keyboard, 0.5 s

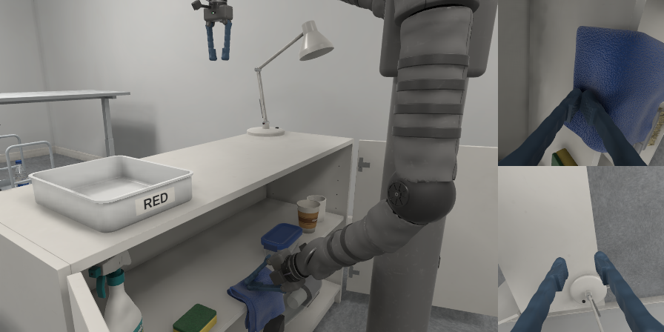R -107 -62 1276, 0 100 0, -81 0 58, 40. L 8 568 843, -66 59 47, 47 81 -34, 0. Camera 1035, 0 26 97, 100 0 0

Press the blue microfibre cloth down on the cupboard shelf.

-
